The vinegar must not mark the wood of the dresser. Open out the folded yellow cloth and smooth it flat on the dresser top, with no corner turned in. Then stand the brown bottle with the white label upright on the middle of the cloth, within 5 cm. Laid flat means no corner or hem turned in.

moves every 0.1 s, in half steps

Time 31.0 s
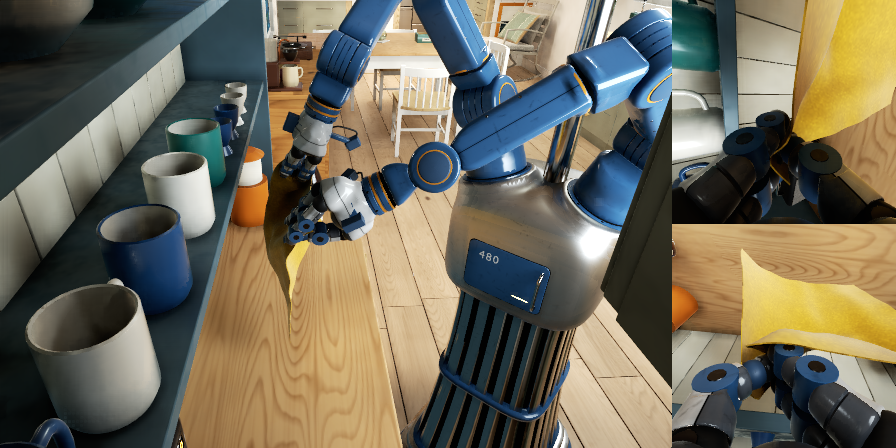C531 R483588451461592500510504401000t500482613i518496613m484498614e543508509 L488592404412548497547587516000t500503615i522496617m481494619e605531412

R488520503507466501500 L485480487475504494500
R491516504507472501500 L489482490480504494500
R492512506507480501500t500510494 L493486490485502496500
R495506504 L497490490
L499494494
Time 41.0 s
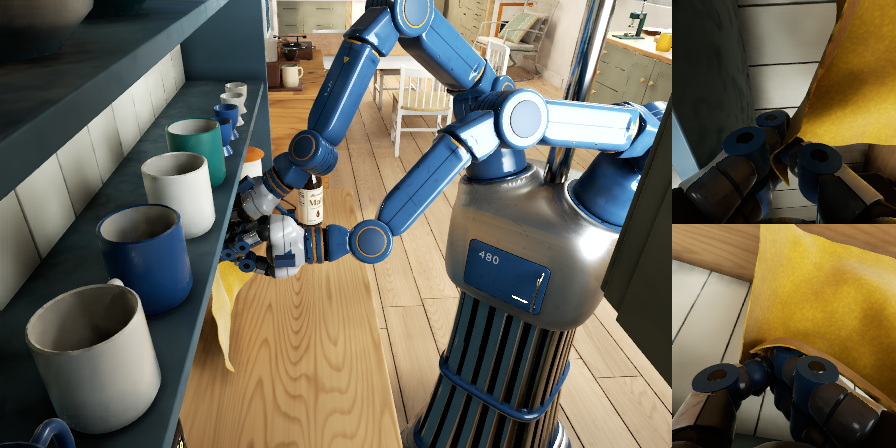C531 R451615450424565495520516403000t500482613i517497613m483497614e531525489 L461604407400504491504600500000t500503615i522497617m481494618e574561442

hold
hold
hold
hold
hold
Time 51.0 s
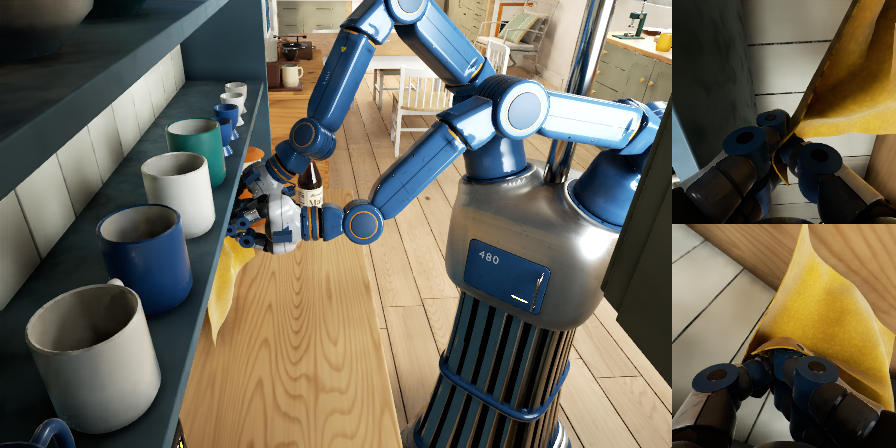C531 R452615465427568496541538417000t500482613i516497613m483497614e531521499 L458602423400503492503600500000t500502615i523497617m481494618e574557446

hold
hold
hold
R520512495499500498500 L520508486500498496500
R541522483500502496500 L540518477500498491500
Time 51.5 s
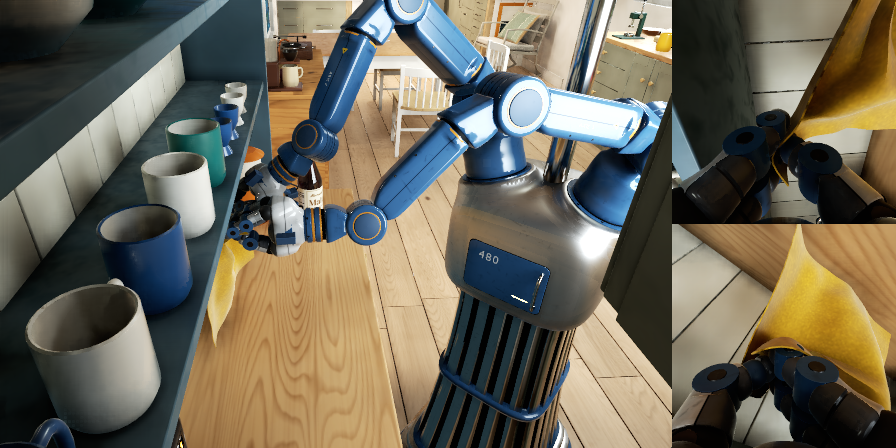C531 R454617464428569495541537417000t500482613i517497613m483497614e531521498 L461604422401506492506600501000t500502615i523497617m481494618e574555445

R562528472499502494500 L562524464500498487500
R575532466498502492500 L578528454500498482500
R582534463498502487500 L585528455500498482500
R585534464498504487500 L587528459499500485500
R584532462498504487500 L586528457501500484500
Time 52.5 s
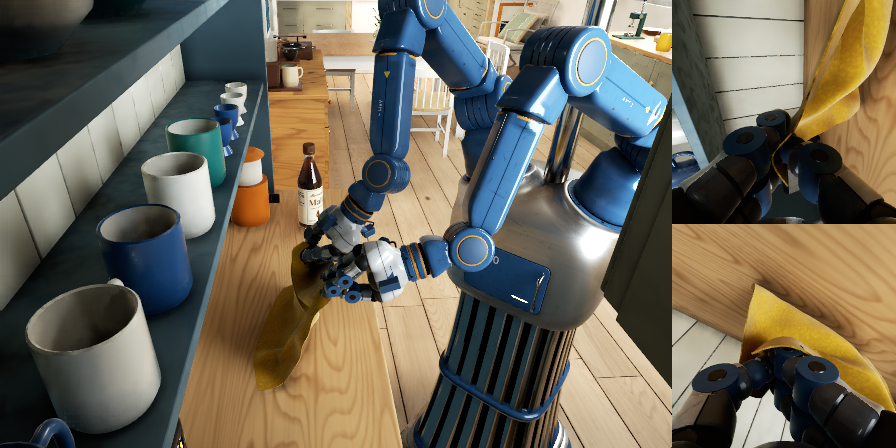C531 R494631444442582496542526413000t500482613i517497613m483497614e537522485 L503618402406533491533595502000t500502615i523497617m481494619e587536434

R529512491 L532510484
hold
L505502496
hold
hold
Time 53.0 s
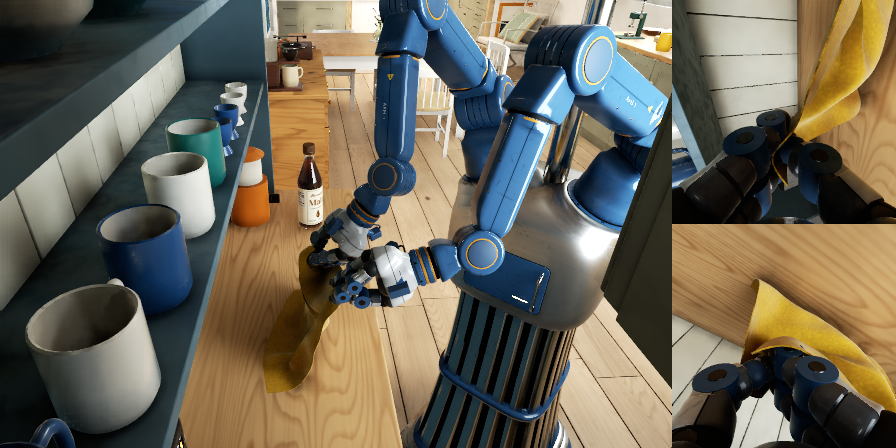C531 R496632443443582496542525413000t500482613i517497613m483497614e537523483 L505619401407534492534594502000t500502615i523497617m481494619e588535432

hold
L504498498
hold
hold
hold
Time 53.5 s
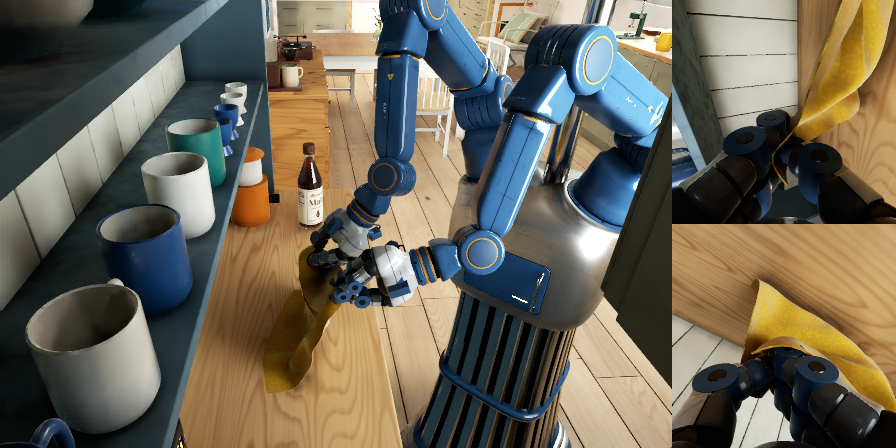C531 R496632443443582496542525413000t500482613i517497613m483497614e537523483 L505619401407534492534594502000t500502615i523497617m481494619e588535432

hold
hold
hold
hold
hold
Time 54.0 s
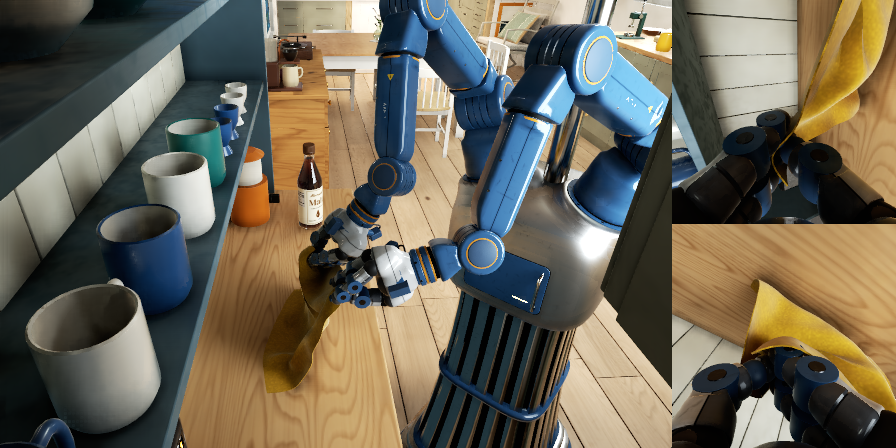C531 R496632443443582496542525413000t500482613i517497613m483497614e537523483 L505619401407534492534594502000t500502615i523497617m481494619e588535432

hold
hold
hold
hold
hold
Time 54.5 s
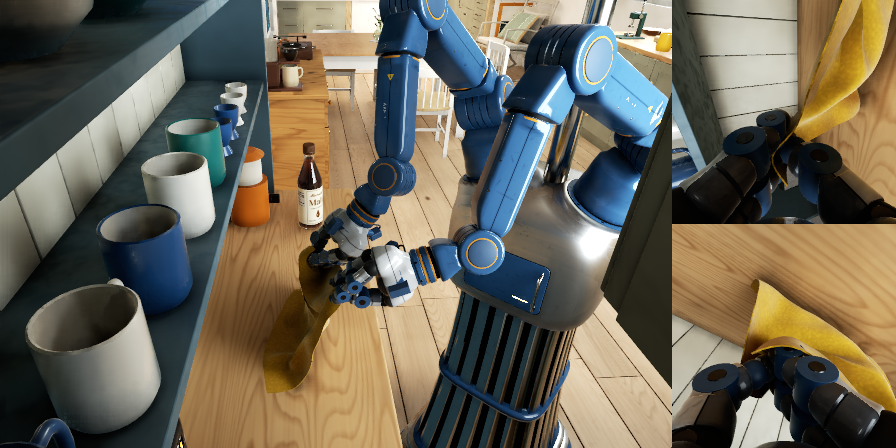C531 R496632443443582496542525413000t500482613i517497613m483497614e537523483 L505619401407534492534594502000t500502615i523497617m481494619e588535432

hold
hold
hold
hold
hold
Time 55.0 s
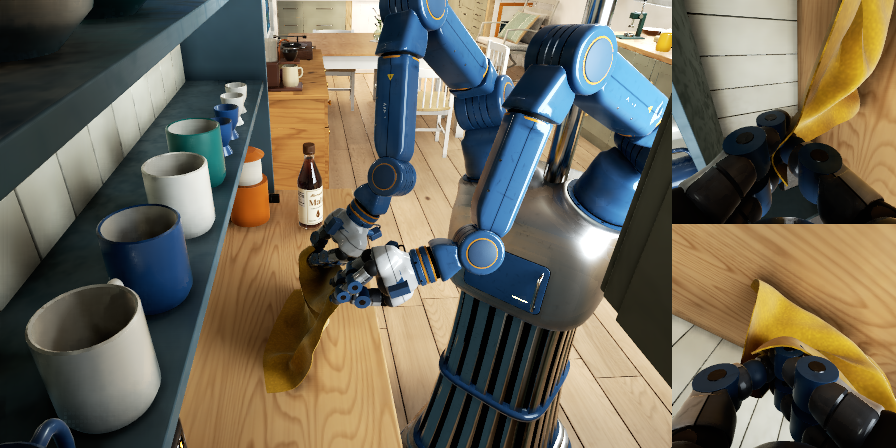C531 R496632443443582496542525413000t500482613i517497613m483497614e537523483 L505619401407534492534594502000t500502615i523497617m481494619e588535432

hold
hold
hold
hold
hold
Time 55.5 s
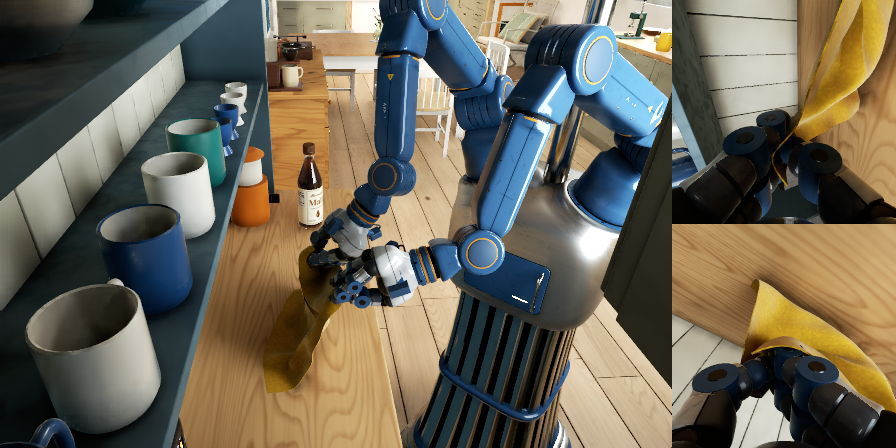C531 R496632443443582496542525413000t500482613i517497613m483497614e537523483 L505619401407534492534594502000t500502615i523497617m481494619e588535432

hold
hold
hold
R513512500498502496500 L516514497500500496500
R526522499498504492500 L532530493499500489500
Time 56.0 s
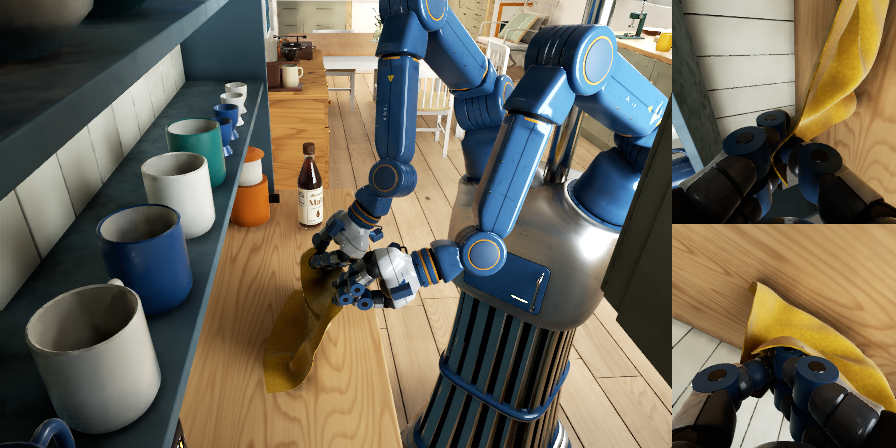C531 R498634443445583496542524412000t500482613i517497613m483497614e537523483 L507621401407537492537593502000t500502615i523497617m481494619e588535432

R539532499498506487500 L548544493500500487500
R547538497497508484500 L556554493501500484500
R551540496497508484500 L560560496500500482500
R553542495495508485500 L558560497500500482500e485518510
R552544493495508485500 L557560495502500481500e482522509
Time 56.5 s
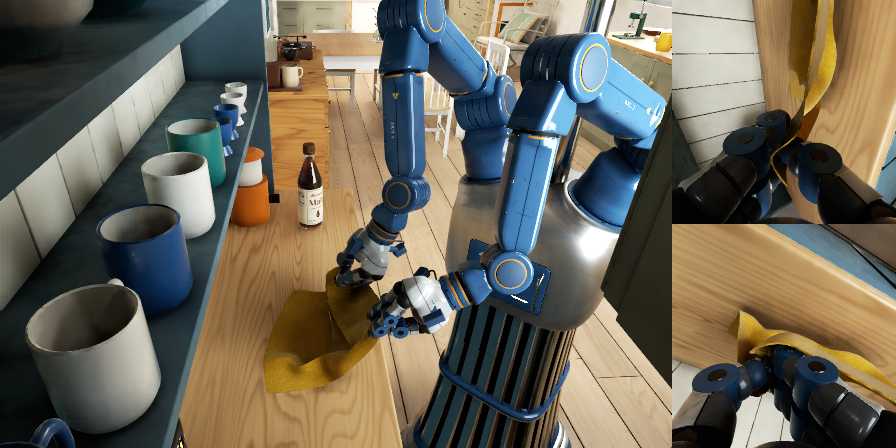C531 R511645442457590497538515409000t500482613i517497613m483497614e536527479 L523637399414551492551586503000t500502615i522497617m481494619e587538431

R549542492494508483500 L556558493500500482500
R547542491492510484500 L556560491501500484500
R546542494493510486500 L555562494502500486500
R545538496493510486500 L553562495502500486500
R546532498491512486500 L551560496499500485500
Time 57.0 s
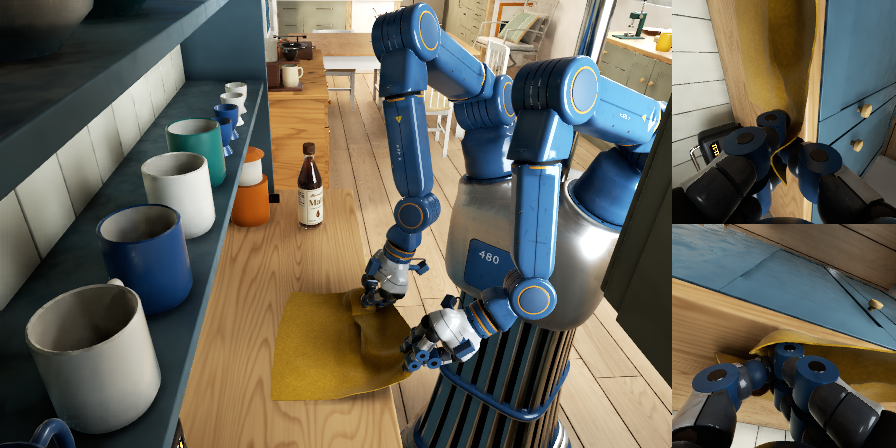C531 R524656440470595494530504405000t500482613i517496613m483497614e533534474 L538654397423563492563578504000t500502615i522497617m481494619e584546428

R539526499492510488500 L543548497500500487500
R529516501496508491500 L532534498500500491500
R516508501 L519518498500500496500
hold
hold
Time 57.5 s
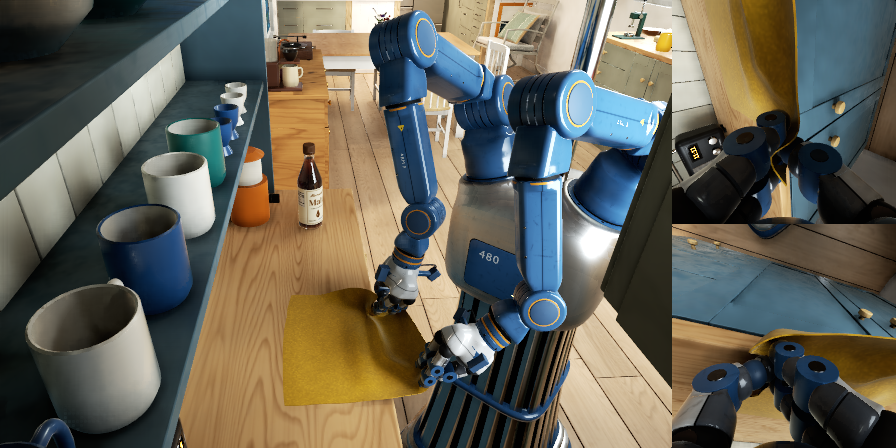C531 R529659440475597493526500403000t500482613i517496613m483497614e532537472 L544660396426567492567574504000t500502615i522497617m481494619e583550426

R501498502
hold
hold
L501500502
hold
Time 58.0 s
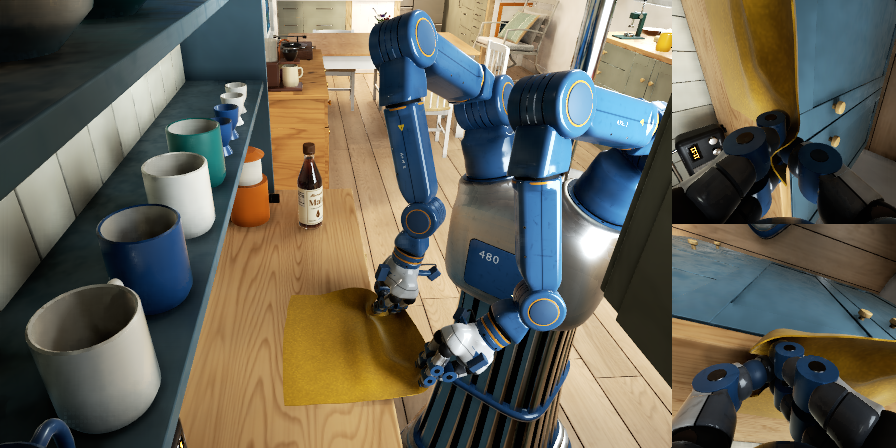C531 R529659440475597493526500403000t500482613i517496613m483497614e532537472 L544660397426567492567574504000t500502615i522497617m481494619e583550426

R502500504497506499500
R505500506495512498500
R509500509493518499500
R511502513492526497500
R511504515492528497500
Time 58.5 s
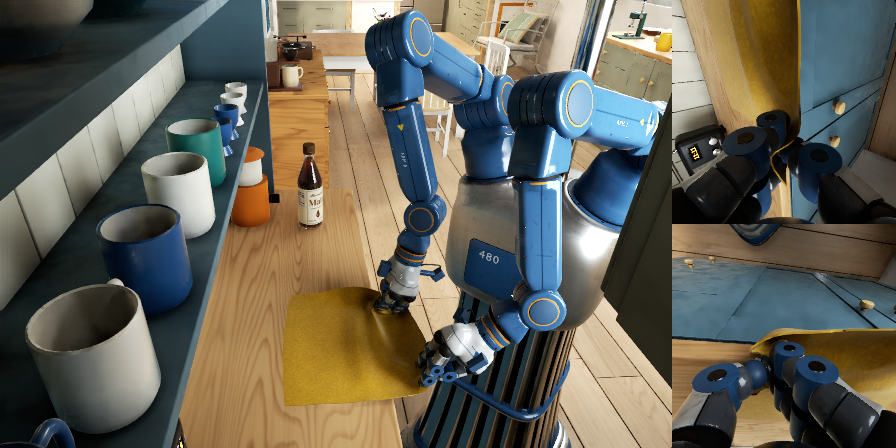C531 R531660443475597492509494401000t500482613i517496613m483497614e531538474 L544660397426567492567574504000t500502615i522497617m481494619e583550426

R511506515492528497500
R512506516491528495500
R510506515489528496500
R507504514492524497500
R509502509495518498500
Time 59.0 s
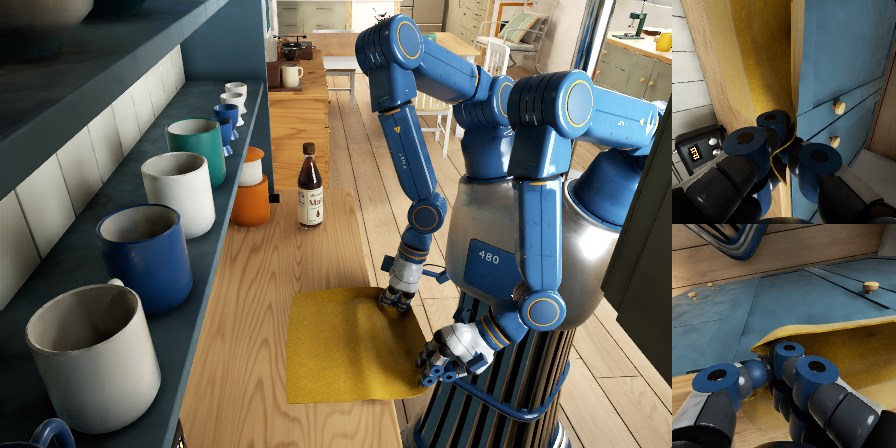C531 R534661447476597490484486402000t500482613i517496613m483496613e527540477 L544660397426567492567574504000t500502615i522497617m481494619e583550426

R506502504497510499500
hold
R501500502
hold
hold
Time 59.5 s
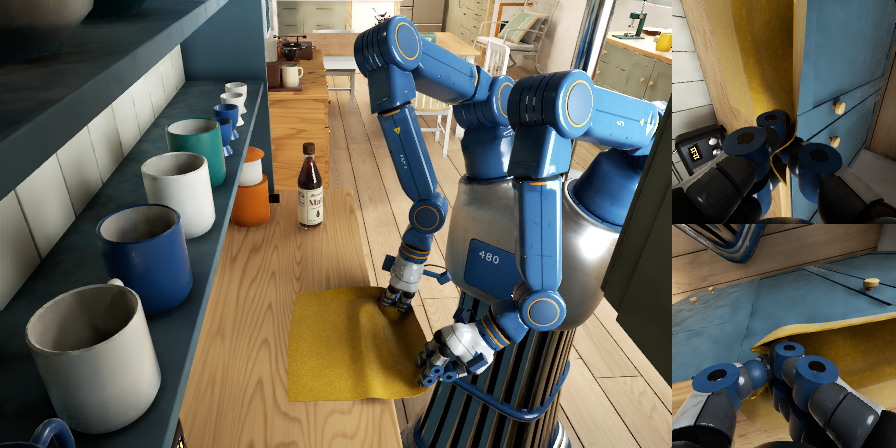C531 R534662447476597490482486403000t500482613i517496613m483496613e526541478 L544660397426567492567574504000t500502615i522497617m481494619e583550426

hold
Rt500508495i498495496m502495496
Rt500500499i498508503m502508503
Rt500488502i498527506m502527506
Rt500482503i498536505m502536505
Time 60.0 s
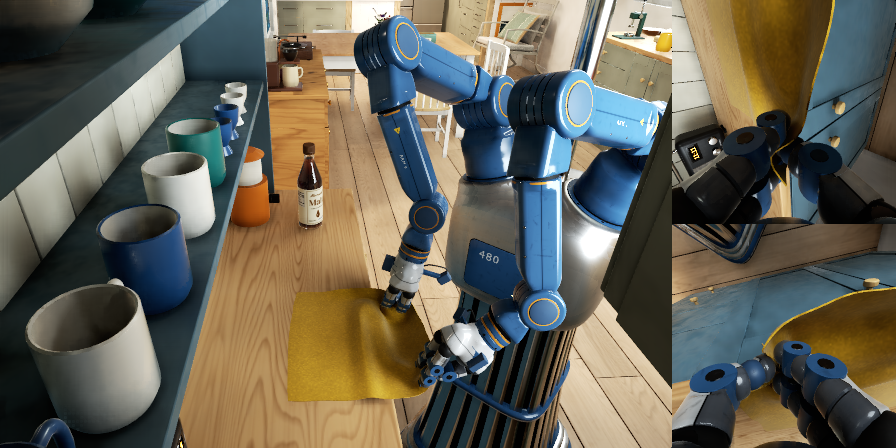C531 R534662447476597490482486403004t500478613i516505616m484505616e526541478 L544660397426567492567574504000t500502615i522497617m481494619e583550426

Rt500482503i499533503
Rt500489502i499522501m501522501
Ri500514499m500514499
hold
Rt500499500m500505499
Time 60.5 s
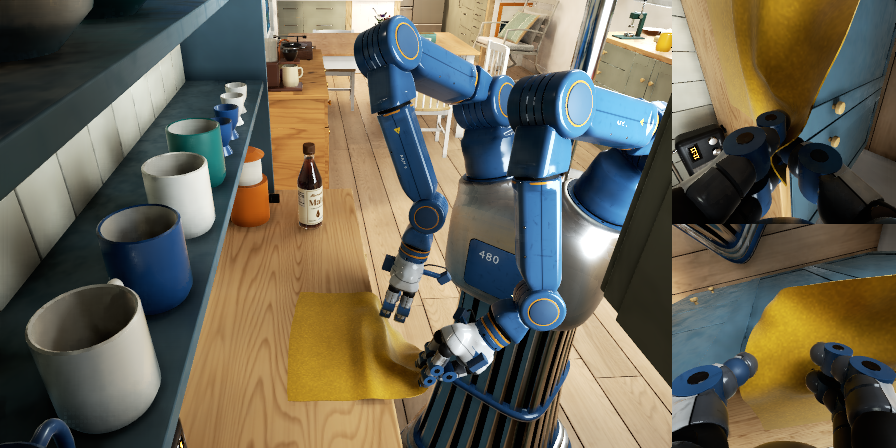C531 R534662447476597490482486403046t500464616i515533618m485533617e526541478 L544660397426567492567574504000t500502615i522497617m481494619e583550426

Ri500502500
hold
hold
hold
R498478501t500499500i500501500m500501500
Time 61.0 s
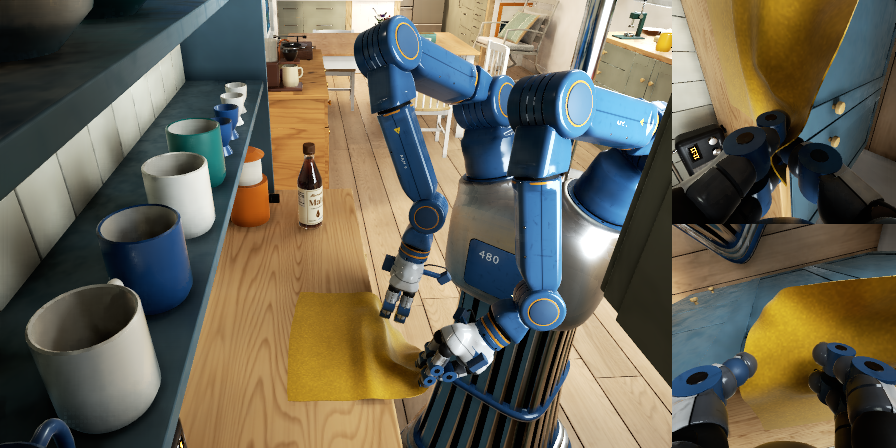C531 R534661447476597490482486403048t500464616i515535618m485535617e526541478 L544660397426567492567574504000t500502615i522497617m481494619e583550426

R495452503t500493500i500507500m500507500
R491430500t500488500i500512500m500512500
R484418494501500502500t500483500i500517500m500517500
R463428482503494507500t500481500i500519500m500519500
R439448469509486514500t500483500i500518500m500520500
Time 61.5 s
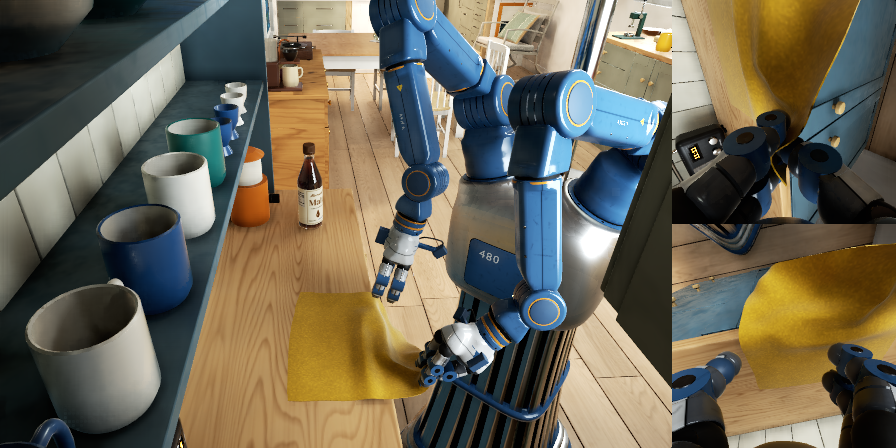C531 R528643444473596491486486402082t500446617i515551618m485552618e533525486 L544660397426567492567574504000t500502615i522497617m481494619e583550426

R423470459510484515500t500481500i500520500m500520500
R419488452510484515500t500485499i500516499m500515499
R415506452508484516500m500509499
R411516454504488513500t500495499i500505499m500505500
R415526456502490513500
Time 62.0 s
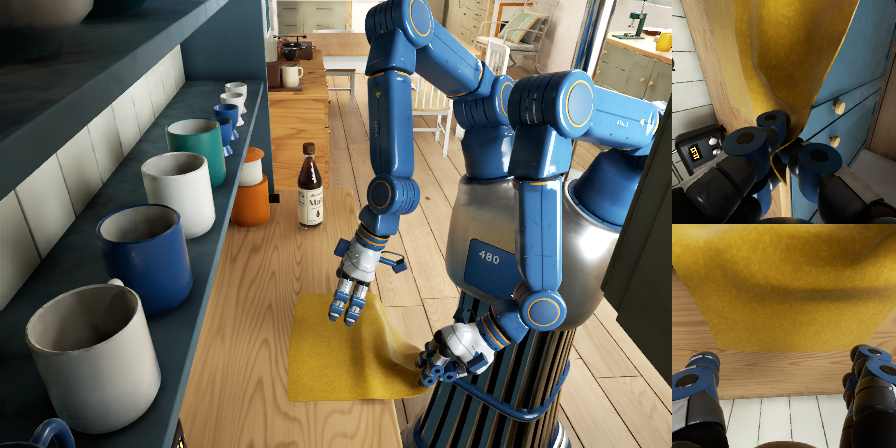C531 R504642431461592493500493400115t500429616i515570617m485571617e531531481 L544660397426567492567574504000t500502615i522497617m481494619e583550426

R423530459499492512500m500501500
R439528469500494509500
R454520482499494507500
R477510493
R493502499
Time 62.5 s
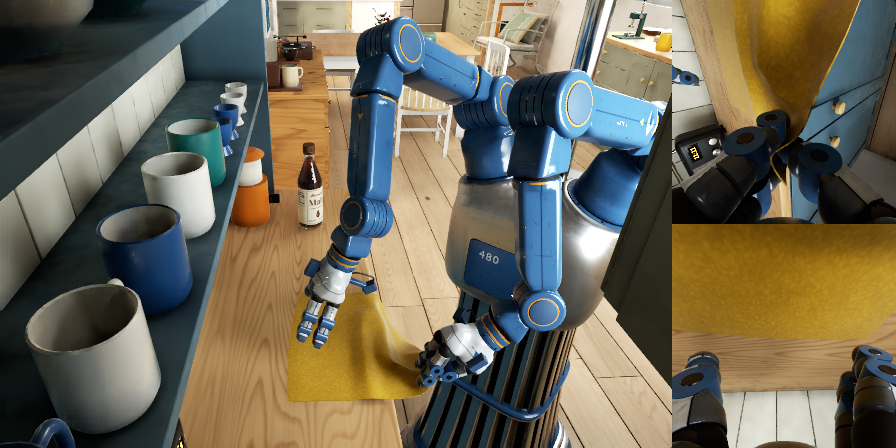C531 R492648425456589491506493400115t500428616i515571617m485568619e527540476 L544660397426567492567574504000t500502615i522497617m481494619e583550426

hold
hold
hold
hold
R493520503500502500500
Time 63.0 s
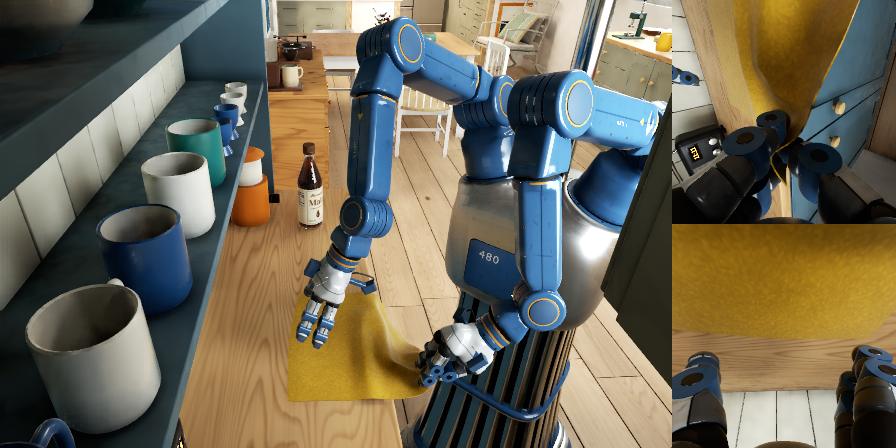C531 R491649425456589491505492400115t500428616i515571617m485568619e527540476 L544660397426567492567574504000t500502615i522497617m481494619e583550426

R484540508503504501500
R482546509503504501500
R485540505500504500500
R493534503
R501526502
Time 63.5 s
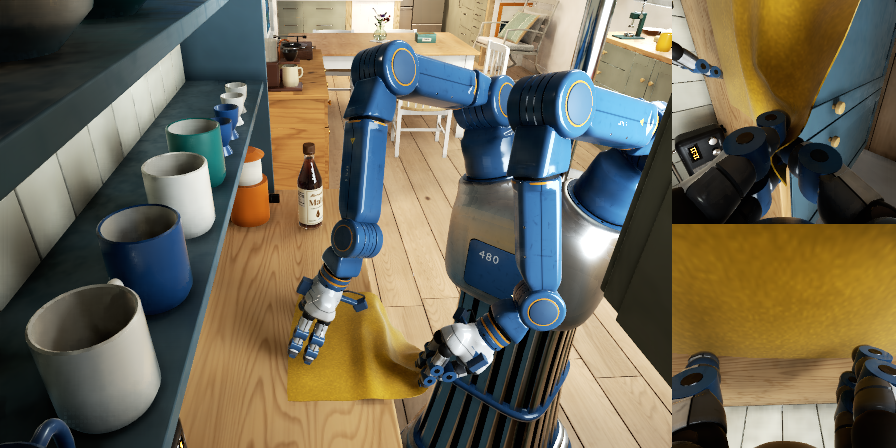C531 R488660427456589493502493400115t500428616i515571617m485568619e525549473 L544660397426567492567574504000t500502615i522497617m481494619e583550426

R501514502
R501504502
hold
hold
hold
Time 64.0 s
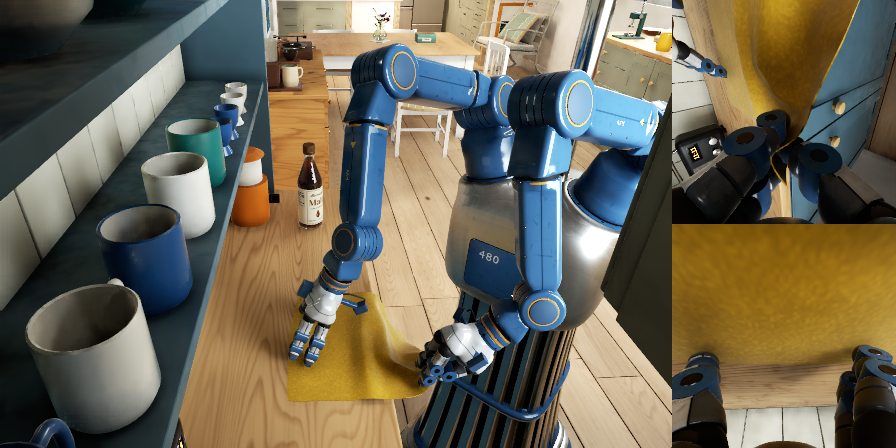C531 R488661427456589493502493400115t500428616i515571617m485568619e525551472 L544660397426567492567574504000t500502615i522497617m481494619e583550426

hold
hold
R500500500
R498502501
R498504501
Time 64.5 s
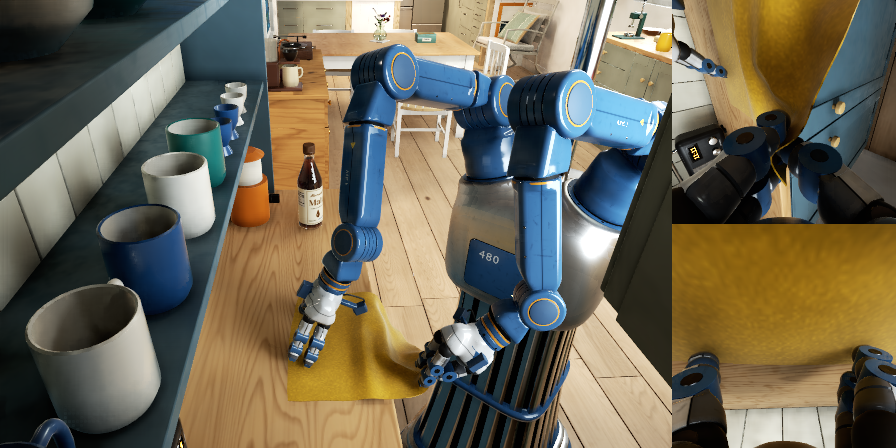C531 R488662427456589493502493400115t500428616i515571617m485568619e525551472 L544660397426567492567574504000t500502615i522497617m481494619e583550426

R498504501
R498504501
hold
R498504501500500500500
hold
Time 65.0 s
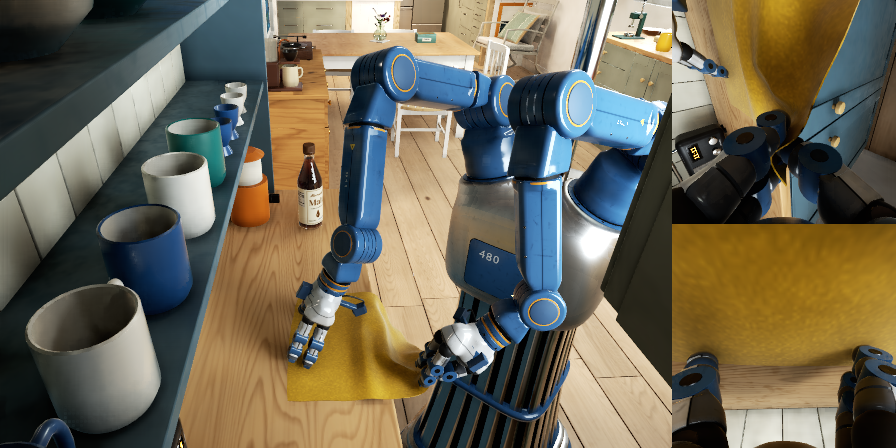C531 R487662427456589494502494400115t500428615i515571617m485569619e525552472 L544660397426567492567574504000t500502615i522497617m481494619e583550426

hold
Lm503515491
Lt500494494i493504497m502508495
Lt500510500i494487502m502490500
Ri500499500 Lt500526502i493472501m504474499
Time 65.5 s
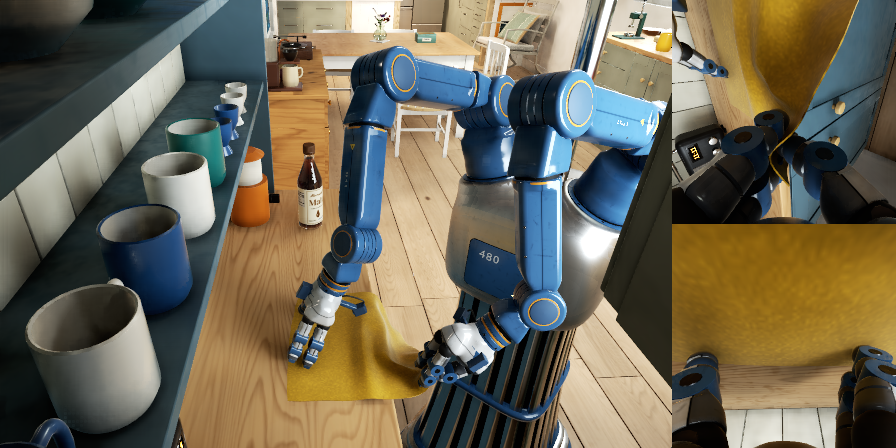C531 R488662427456589494502494400115t500428615i515571617m485569619e525552472 L544660397426567492567574504000t500506615i521495618m481493619e583550426

Lt500531501i493468499m505473499
Li496472499
Lt500515499i498484499m502487499
Ri500499501 Lt500508499m501492499
hold
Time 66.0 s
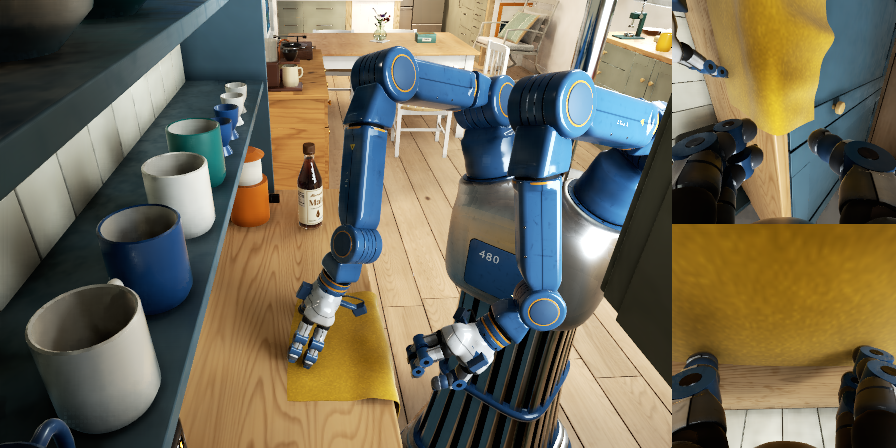C531 R487662427456589494502494400115t500428615i515571617m485569619e525552472 L544660397426567492567574504044t500534616i515466617m485468617e583550426

R498504501t500501501 Lm500497500
hold
hold
hold
Rt500502501 L511498495
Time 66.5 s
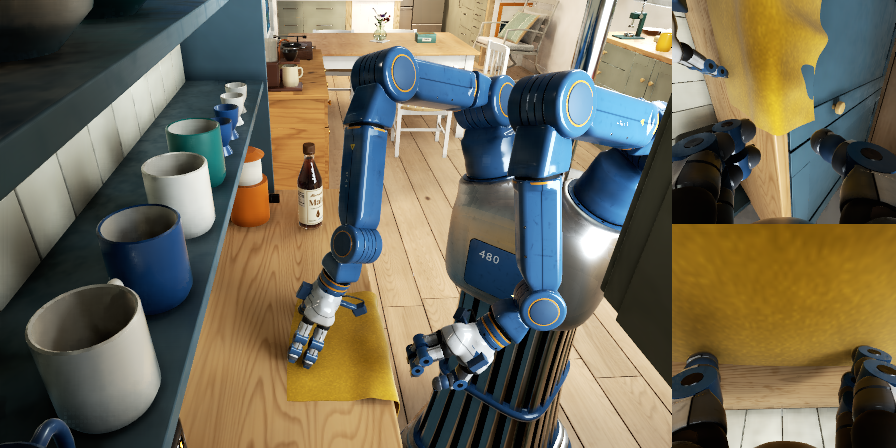C531 R487662427456589494502494400115t500428615i515571617m485569619e525552472 L544660397426567492567574504047t500536616i515466617m485466617e583550426

Ri501499501 L523494489
L534488484
L538482477501498497500
Ri501498500 L529470468499492489500
L518456458498486481500
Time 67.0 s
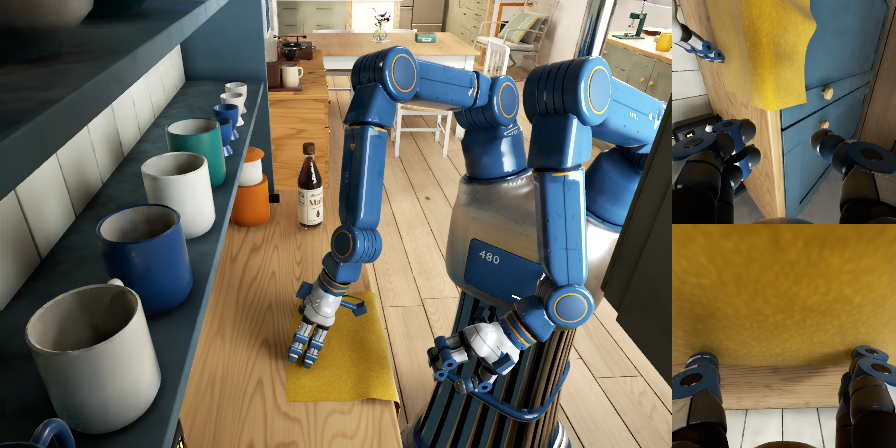C531 R487662427456589494502494400115t500428615i515571618m485569619e525552472 L552654390430571489571570507047t500536616i515466617m485466617e586545424

L508446456499482479500
L503442456500480476500
Ri502499500 L504450463499484480500
L504462471499488485500
L502480486
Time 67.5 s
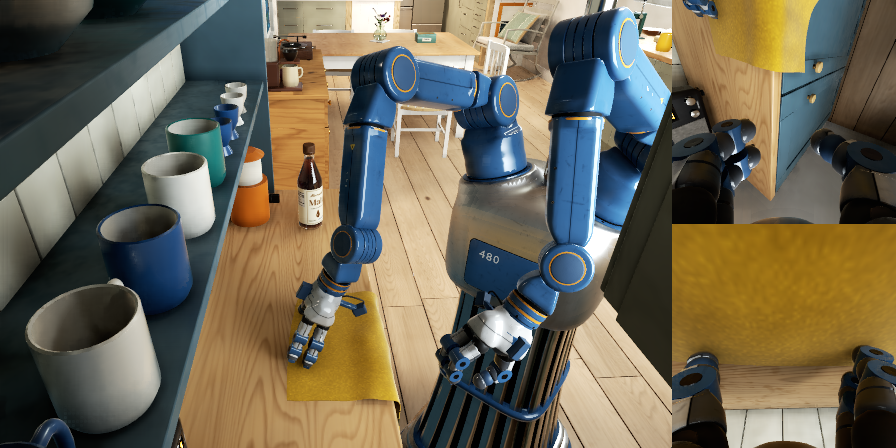C531 R487662427456589494502494400115t500428615i515571617m485569619e525552472 L554642380446582480580557517047t500536616i515466617m485466617e593530428

L498494496498498496500
hold
L498500501500500500500
Rt500502501
hold
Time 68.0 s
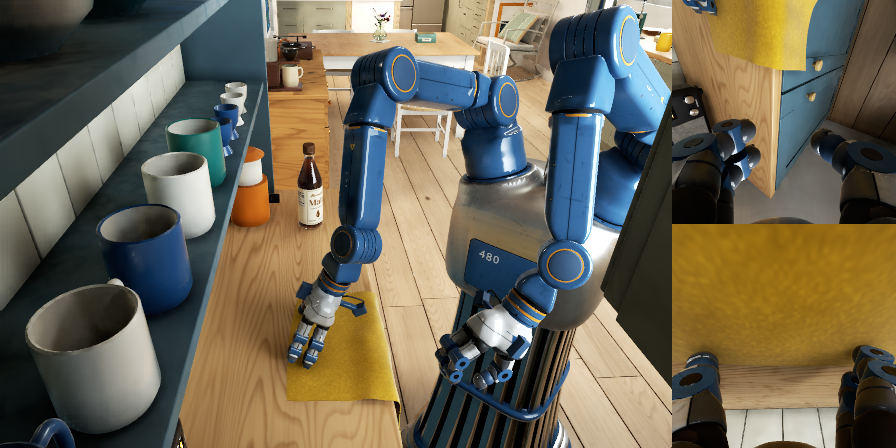C531 R487662427456589494502494400115t500428615i515571617m485569619e525552472 L554642380447582479581557517047t500536616i515466617m485466617e594530428

hold
Ri501498501
Rt500503500
hold
Rt500503501
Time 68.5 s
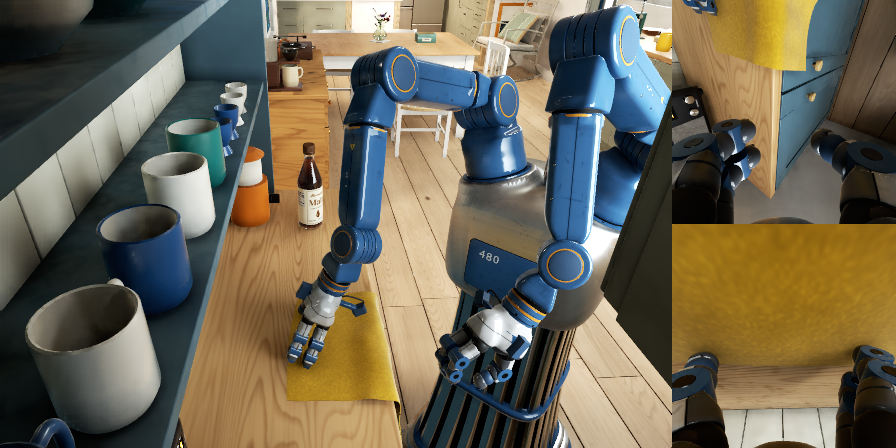C531 R487662427456589494502494400115t500429615i515571617m485569619e525552472 L554642380447582479581557517047t500536616i515466617m485466617e594530428

Rt500504502
Rt500505503
Rt500507503i501498502
Rt500508503
R491504500t500508504
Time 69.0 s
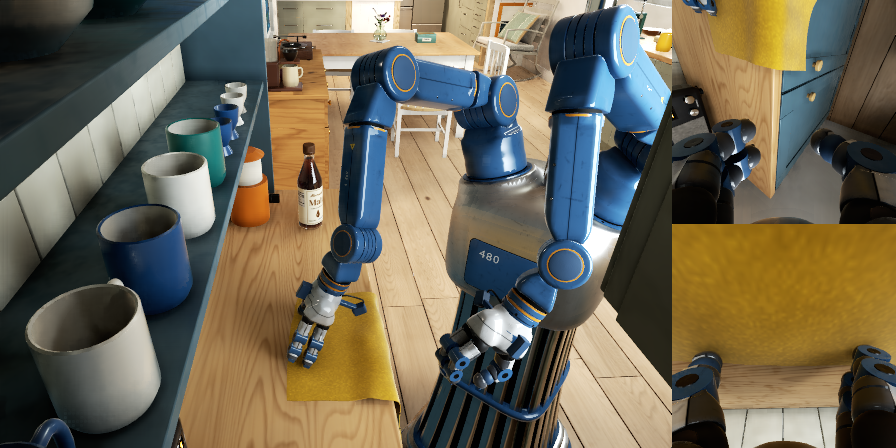C531 R487662427456589494502494400115t500432617i516571618m485569619e525552472 L554641380447582479581557517047t500536616i515466617m485466617e594530428

R481504498t500508503
R471502499t500506502i500498501
R462500498497498499500
R455496499497496499500i499498500
R453494498i499500499
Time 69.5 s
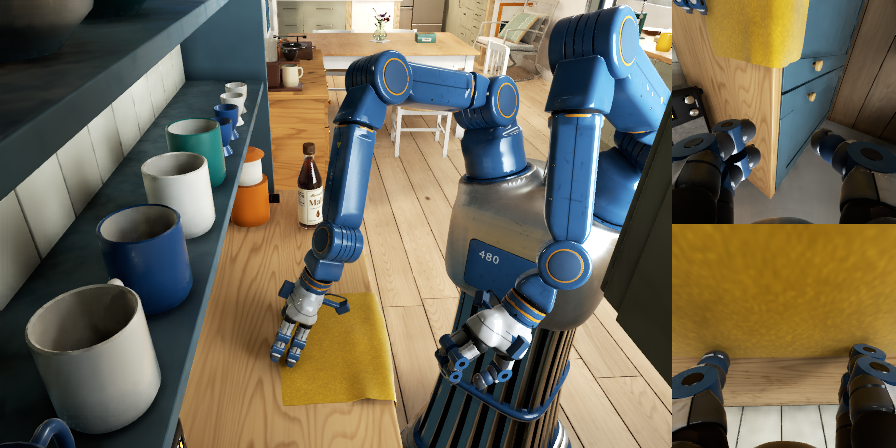C531 R478661426456590493504494400108t500438619i516568619m485569619e522554474 L554642380447582479581557517047t500536616i515466617m485466617e594530428

R454492497498498501500t500497500i499501499
R454492497t500492498
R453496498500498500500t500491497i500502499
R450500497500496500500
R448504498t500496498
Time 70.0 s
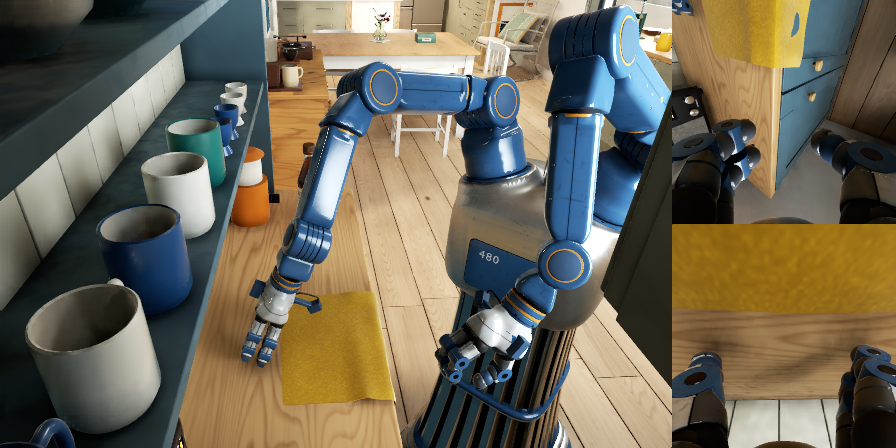C531 R464660425456590492506494400115t500430616i515570618m485569619e518560478 L554642380447582479581557517047t500536616i515466617m485466617e594530428

R450504497
R454502497498498501500
R459502498
R469504499500498500500
R477504498
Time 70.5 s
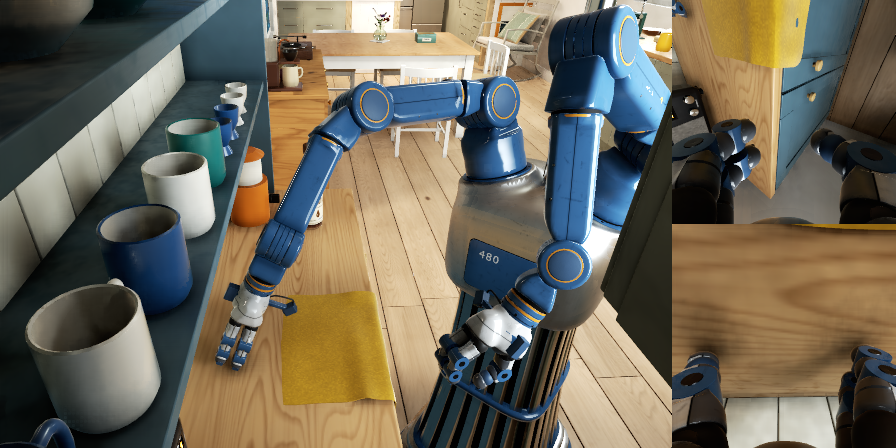C531 R453662425457590491507494400115t500428616i515570617m485569619e515570479 L554642380447582479581557517047t500536616i515466617m485466617e594530428

R487502500
hold
hold
hold
R500498500
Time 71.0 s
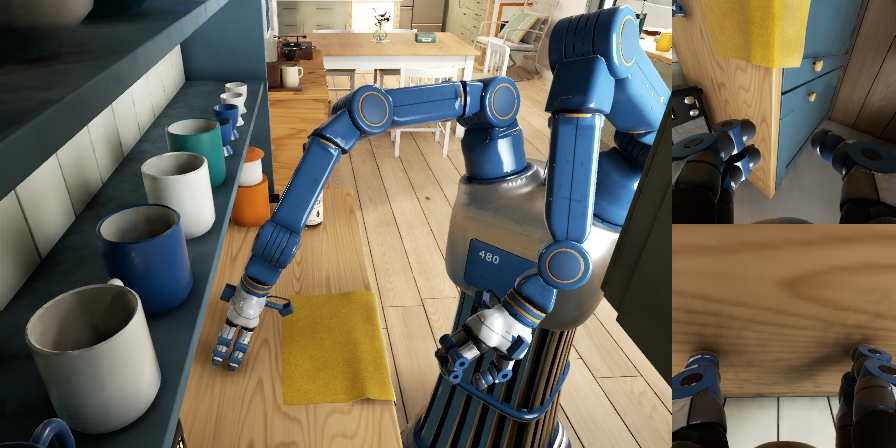C531 R452662425457590491507494400115t500428616i515570617m485569619e515571479 L554642380447582479581557517047t500536616i515466617m485466617e594530428

hold
R513490500
R543468502
R572456501
R589470500499500498500
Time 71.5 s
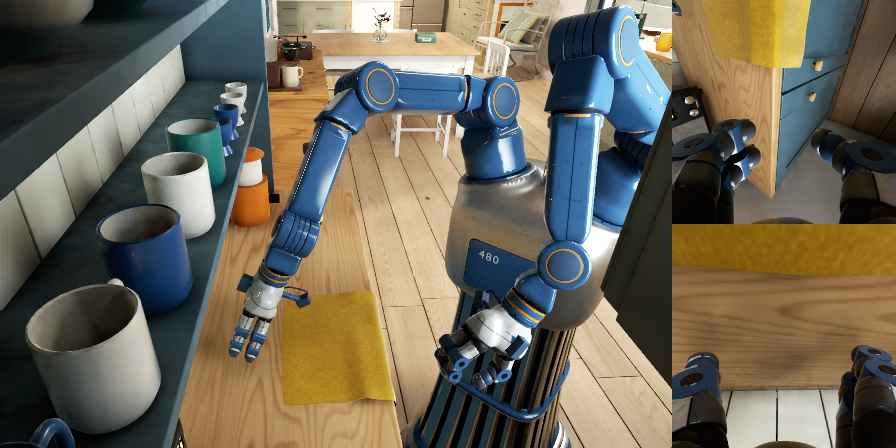C531 R463655425456589491507493401115t500428616i515570617m485569619e517560479 L554642380447582479581557517047t500536616i515466617m485466617e594530428

R598490502501502497500
R599500504502502495500
R588504504
R564514505e515486486
R541526502
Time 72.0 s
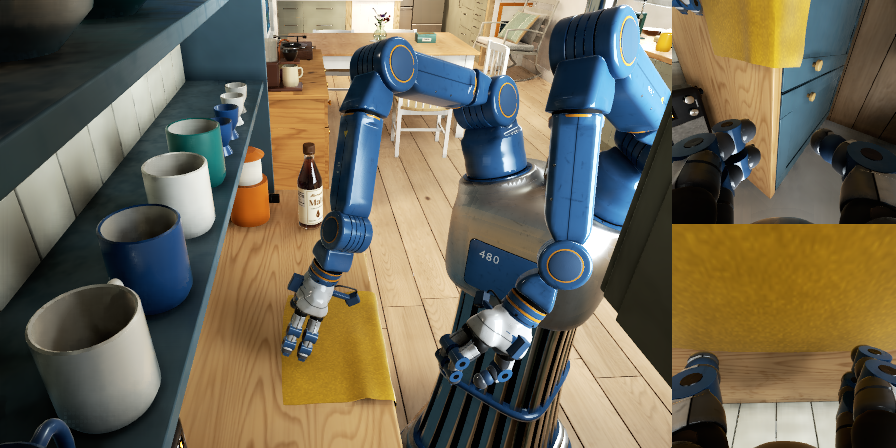C531 R485657426458591491506493400115t500428616i515570617m485569619e524548475 L554642380447582479581557517047t500536616i515466617m485466617e594530428

R522534500
R511530499
R504514500
hold
hold
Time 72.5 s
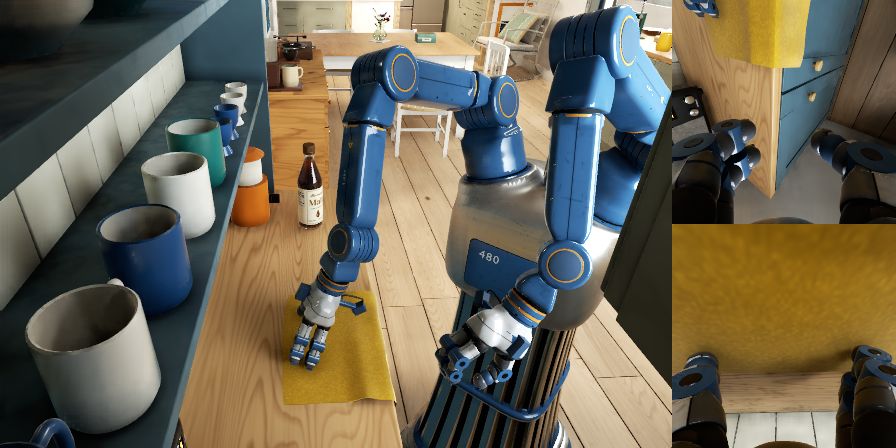C531 R488662426459591492506494400115t500428615i515570617m485569619e525551472 L554642380447582479581557517047t500536616i515466617m485466617e594530428

hold
hold
R500502500
R500504500
hold
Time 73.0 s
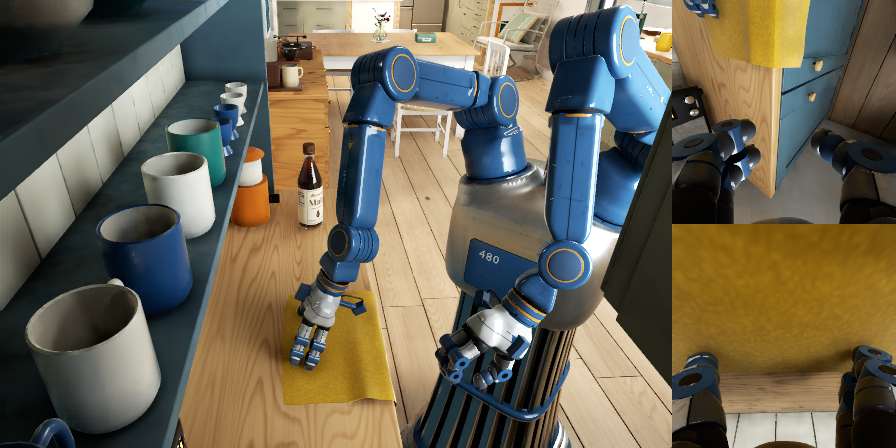C531 R488662425459591492506494400115t500428615i515570617m485569619e525552472 L554642380447582479581557517047t500536616i515466617m485466617e594530428

R498504501
Rt500501501
R498506501
R491506500i501500500
R485504501t500502501
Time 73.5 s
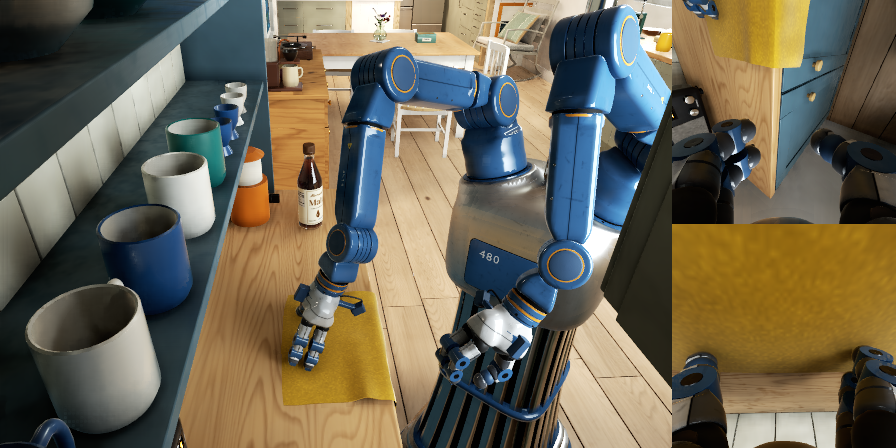C531 R487662425459591492506494400115t500427615i515571617m485569619e524552472 L554642380447582479581557517047t500536616i515466617m485466617e594530428

R476502500
R469502499
R467500500t500502501
R470498501i500499501
R480498501
